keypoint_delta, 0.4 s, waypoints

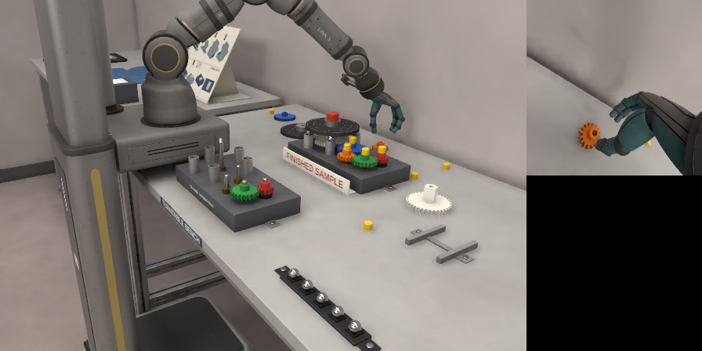R 333 395 1243, 0 100 0, 98 0 22, 41, tips 13 12 104, 18 65 105, 4 66 105. Base. Camera 457, 0 40 92, 100 0 0

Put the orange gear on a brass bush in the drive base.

R497506500498500501506499503t500500500m499500500 B500500500
